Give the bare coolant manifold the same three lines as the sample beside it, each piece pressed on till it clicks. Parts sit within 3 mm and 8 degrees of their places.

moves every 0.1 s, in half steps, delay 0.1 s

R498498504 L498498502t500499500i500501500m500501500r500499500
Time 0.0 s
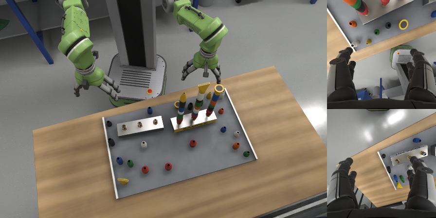C563 R444691364500600500599500487126t518426647i518574647m482574647r482426647e424644438 L547706393500600500401500512126t518574647i518426647m482426647r482574647e517665461

Rt500506500i500494500m500494500r500506500 L498498502500514500500t500494500i500506500m500506500r500494500
Rt500512500i500489500m500489500r500511500 L498498504500534500500t500488500i500512500m500512500r500488500
Rt500511500i500489500m500489500r500511500 L498498504500558500500t500489500i500512500m500512500r500488500
Rt500509499i500490499m500490499r500510499 L498498502500582500500t500491500i500511500m500511500r500489500
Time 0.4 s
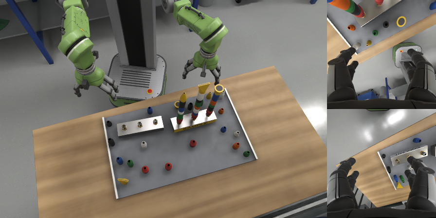C563 R444691364500600500599500487111t518437647i518563647m482563647r482437647e424644438 L546706393500600500407500536110t518563647i518437647m482437647r482563647e517666461

Rt500506500i500489500m500489500r500511500 L498498502500596500500t500494500i500511500m500511500r500489500
Rt500505500i500489500m500489500r500511500 L498498502500600500500t500495500i500511500m500511500r500489500
Rt500505500i500488500m500488500r500512500 L498498502500600500500t500495500i500511500m500511500r500489500
Rt500507500i500489500m500489500r500511500 L498498502500600500500t500493500i500511500m500511500r500489500e502504494
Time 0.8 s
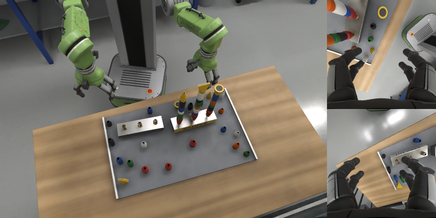C563 R444691364500600500599500487093t518443647i518552647m482552647r482448647e424644438 L546706392500600500447500585092t518556647i518448647m482448647r482552647e518668460

Rt500508500i500489500m500489500r500511500e500500498 L498498504500600500500t500492500i500511500m500511500r500489500e500494498
Rt500508500i500488500m500488500r500512500 L498498504500600500500t500491500i500512500m500512500r500488500
Rt500508500i500488500m500488500r500512500 L498498504500600500500t500491500i500512500m500512500r500488500
Rt500509500i500488500m500488500r500512500 L500498502500600500500t500491500i500512500m500512500r500488500
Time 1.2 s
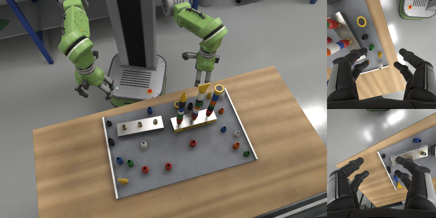C563 R444691365500600500599500488070t518453647i518539647m482539647r482461647e424644438 L546706393500600500519500598069t518547647i518462647m482462647r482538647e518669460

Rt500509500i500488500m500488500r500512500 L498498502500600500500t500492500i500512500m500512500r500488500
Rt500511500i500489500m500489500r500511500 L498498502500600500500t500490500i500511500m500511500r500489500
Rt500512500i500494500m500494500r500506500 L498492500500576500500t500488500i500506500m500506500r500494500
Rt500512500i500495500m500495500r500505500 L498482496498536500500t500488500i500504500m500504500r500496500
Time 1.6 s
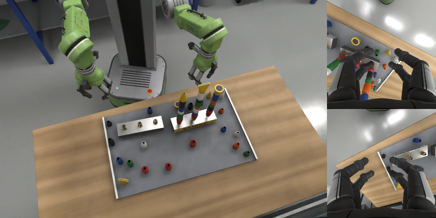C563 R444691364500600500599500487041t518467647i518524647m482524647r482476647e424644438 L547705392500600500583500556041t518533647i518476647m482476647r482524647e518670459

Rt500506500i500498500m500498500r500502500 L496470486496516496500t500497499i500503499m500503499r500497499
Rt500511497i500481494m500481494r500519494 L496460474492514494500t500489497i500518494m500518494r500482494
Rt500503500i500499500m500499500r500501500 L494448462486518492500t500496500i500501500m500501500r500499500
Rt500505499i500494498m500494498r500506498 L492440452482524492500
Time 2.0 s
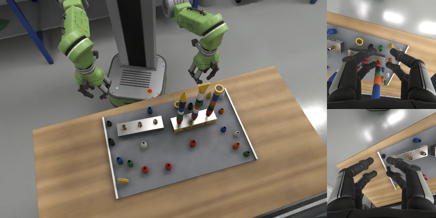C563 R444691365500600500599500487019t518478645i518513644m482513644r482487644e424644438 L546697386503600494589500545019t518522645i518486644m482486644r482514644e518667456

Rt500500501i500509502m500509502r500491502 L492432450478528490500t500500501
Ri500506501m500506501r500494501 L490428452476528490500
Rt500499501 L488424458474528492500
L488422462474528494500
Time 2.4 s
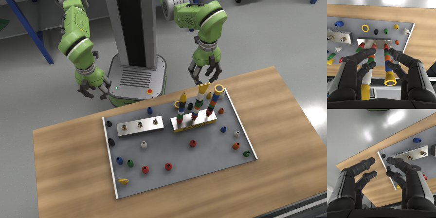C563 R444691364500600500599500487027t518478646i518521646m482521646r482479646e424644438 L544682375506597476597500525027t518522646i518479647m482479647r482521647e519665450

L488418466474528496500
L486416470476530496500
L484420476478528498500
L484426480480526500500
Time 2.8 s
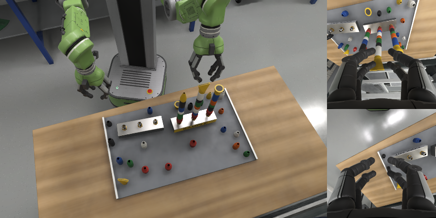C563 R444691364500600500599500487028t518478647i518522646m482522646r482478646e424644438 L542665367502591459600500504027t518522646i518479647m482479647r482521647e521660446

L486438488484524500500
L486452494488520500500
L490470498492514500500
L492486500496508502500
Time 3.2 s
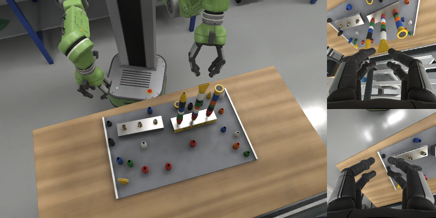C563 R444691364500600500599500487028t518478647i518522646m482522646r482478646e424644438 L539655364495587451599500489027t518522646i518479647m482479647r482521647e523656445

L494496502498504502500
L496498502
hold
hold
hold
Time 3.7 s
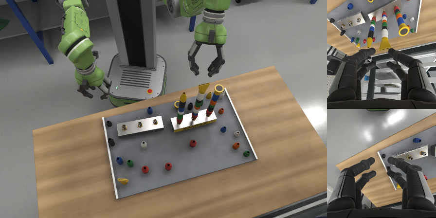C563 R444691364500600500599500487028t518478647i518522646m482522646r482478646e424644438 L539654364493587451599501487027t518522646i518479647m482479647r482521647e523656445

hold
L498496504
R496498506 L496496506
L496496506
R496498506
hold
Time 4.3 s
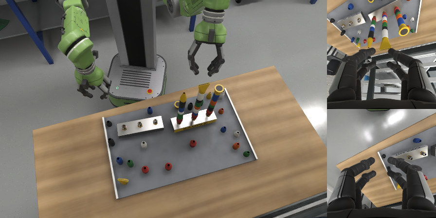C563 R444691365500600500599500488028t518478647i518522646m482522646r482478646e424644438 L538654365493587451599501487027t518522646i518479647m482479647r482521647e523656445

hold
R498498504
R498488504e500490496 L498488504e500492496
R498474504e500474496 L498472504e500476496
R498458504e500460496 L498456504e500460496
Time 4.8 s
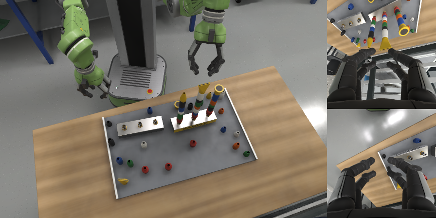C563 R444690365500600500599500487028t518478647i518522646m482522646r482478646e424642438 L538653364493587451599501487027t518522646i518479647m482479647r482521647e523653445

R498450504e500452496 L498450504e500454496
R498450504e500452496 L498450504e500454496
R496458504e500458496 L498458504e500460496
R496474504e500472498 L498474504e500476498
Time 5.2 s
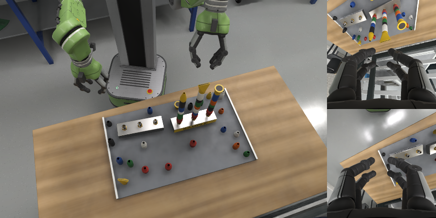C563 R444680365500600500599500487028t518478647i518522646m482522646r482478646e424632438 L538642365493587451599501487027t518522646i518479647m482479647r482521647e523643445

hold
hold
hold
hold
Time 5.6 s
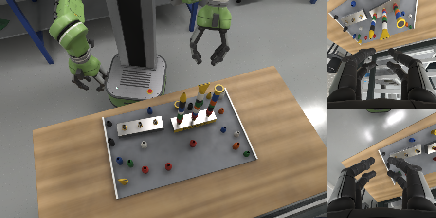C563 R444678365500600500599500488028t518478647i518522646m482522646r482478646e424631438 L538641365493587451599501487027t518522646i518479647m482479647r482521647e523642445

R498498504
B501501500
B503507500
B507515501
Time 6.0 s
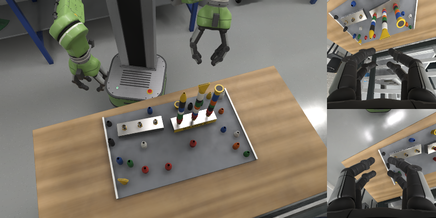C563 R444678365500600500599500488028t518478647i518522646m482522646r482478646e424631438 L539641365493587451599500487027t518522646i518479647m482479647r482521647e523642445

B511523502
B514531503
B517538503
B521544503
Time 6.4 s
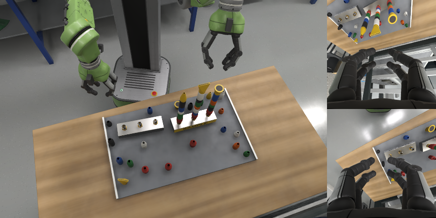C563 R457678357500600500599500488028t518478647i518522646m482522646r482478646e437631430 L552640357494587451599500488027t518522646i518479647m482479647r482521647e536642437

B523549504
B525553504
B526555504
B527557504
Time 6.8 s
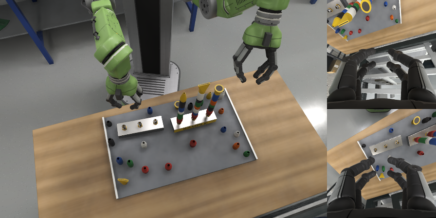C563 R481678344500600500599500489028t518478647i518522646m482522646r482478646e459631417 L575641345494587451599501489027t518522646i518479647m482479647r482521647e558642425

L498498502 B527558504
B526557504
R498498504 B525555504
B524552504
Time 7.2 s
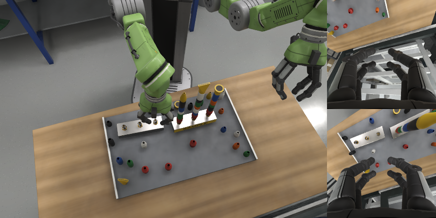C563 R503678331500600500600500490028t518478647i518522646m482522646r482478646e478631406 L598641333495587451600501490027t518522646i518479647m482479647r482521647e577642415

B522547504
B520542503
B517535503
B513528502
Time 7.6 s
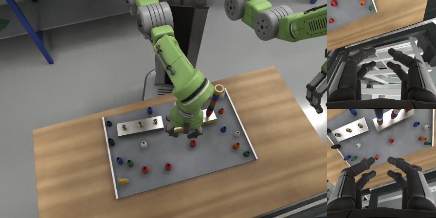C563 R526678319500600500600500492028t518478647i518522646m482522646r482478646e502631392 L620641322495587451600501491027t518522646i518479647m482479647r482521647e600642403

B510521502
B506513501
hold
hold
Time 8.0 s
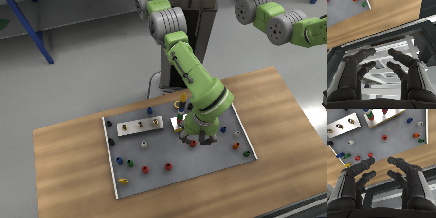C563 R532678316500600500600500492028t518478647i518522646m482522646r482478646e508631388 L627641319495587451600501492027t518522646i518479647m482479647r482521647e607642400

hold
hold
hold
hold
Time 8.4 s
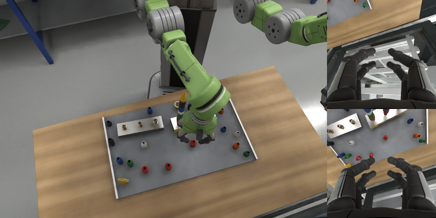C563 R531678316500600500600500492028t518478647i518522646m482522646r482478646e508631388 L625640320496587450600500492027t518522646i518479647m482479647r482521647e607642399

hold
hold
hold
hold
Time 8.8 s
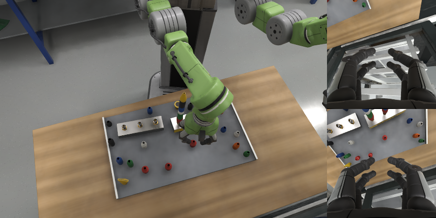C563 R532678316500600500600500492028t518478647i518522646m482522646r482478646e508631388 L626641320495587450600501492027t518522646i518479647m482479647r482521647e607642399

R490506502 L488502504
R486516498 L478510504
R476532492500498500500 L460524504498504500500e478520512
R466546486500494500500 L444538504498510500500e470526524
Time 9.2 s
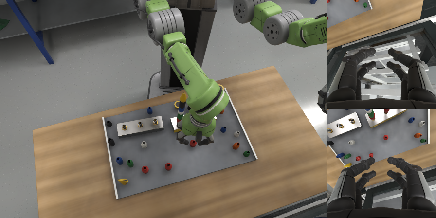C563 R529681315500600500600500493028t518478647i518522646m482522646r482478646e507633388 L621643320495586450600501491027t518522646i518479647m482479647r482521647e604645401

R460564482498488500500e490514492 L430552506498516500500e464536528
R458572478494482500500 L420560506496522500500
R460580476490478498500 L418564507496526500500
R464586474488476498500 L420568506496530502500
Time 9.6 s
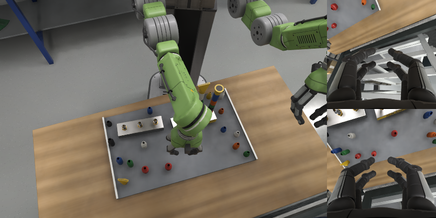C563 R521697310500600498600500505028t518478647i518522646m482522646r482478646e503639386 L605656321488585449597500476027t518522646i518479647m482479647r482521647e597655407

R468584474484476498500 L420568506496534502500
R474582478480476496500 L422570508496534502500
R476574482478482496500 L422570510496536504500
R478564488476488496500e480576528 L422568510496536504500e490524510
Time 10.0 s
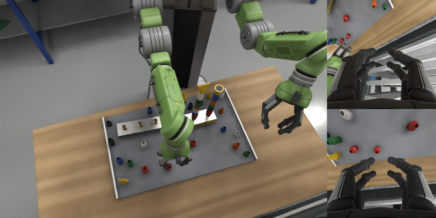C563 R516713305503599488598500520028t518478647i518522646m482522646r482478646e500649388 L590670322476584451589500455027t518522646i518479647m482479647r482521647e593664411

R484550494478494494500e490548520 L422568508496536504500e482544514
R486540498484500496500 L422570510494536504500
R492524498488502496500 L424570510494538504500
R496516502492502498500 L424572510496536504500
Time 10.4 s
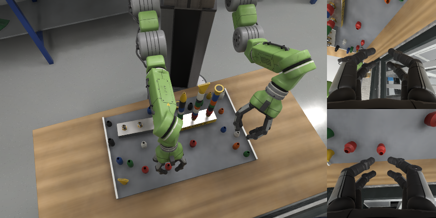C563 R512723302506597476597500523028t518478647i518522646m482522646r482478646e496659394 L573685324461581457574500433027t518522646i518479647m482479647r482521647e589674415

R498506502 L424572510496534504500
L424572510496534504500
L426572512496532504500
L426570512498528506500
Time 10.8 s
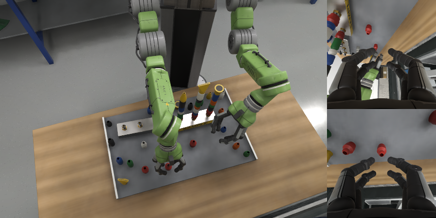C563 R512725302506596473598500522028t518478647i518522646m482522646r482478646e496662395 L556701326449579467554500416027t518522646i518479647m482479647r482521647e585680418

L428570514498522506500
L432568512498516504500
L442558512498510502500
L454548510498506502500
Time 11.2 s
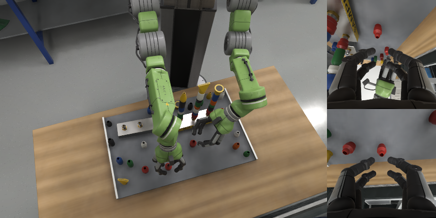C563 R512725302506596473598500522028t518478647i518522646m482522646r482478646e496662395 L540717329442577475540500408027t518522646i518479647m482479647r482521647e581686420

L470536508
L486522506
L494510504
hold
